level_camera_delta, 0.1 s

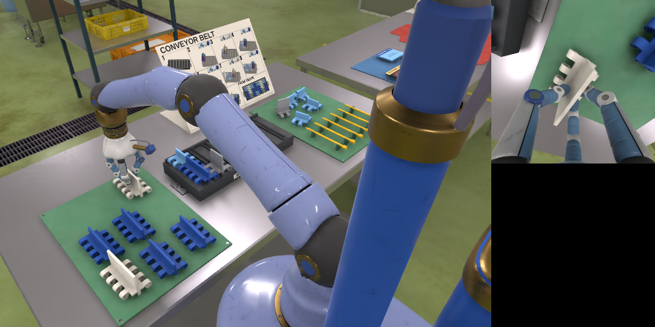R -327 685 800, 0 100 1, -73 1 -69, 9, tips 0 -14 147, 8 6 148, -11 7 146. Base. Camera 725, 0 62 78, 100 0 0

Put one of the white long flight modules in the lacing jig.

R500500500500500500493t500503499i494496497m503498499 B500500500
